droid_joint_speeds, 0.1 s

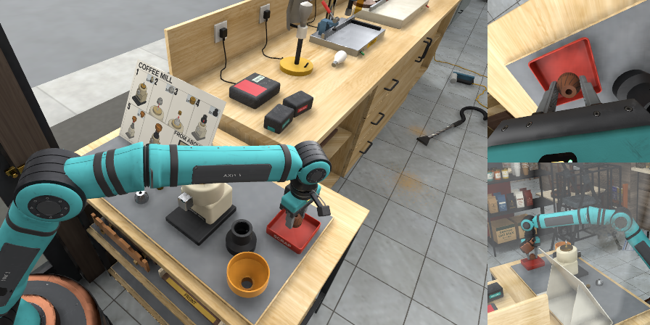R joints 51 31 67 0 82 -120, 628 -695 73, 0 0 -100, -94 35 0, 41. Camera 60 -781 807, 66 30 -69, 45 -89 4

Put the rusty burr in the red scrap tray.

[0.00, 0.00, 0.17, 0.00, -0.17, 0.00, 0.71]
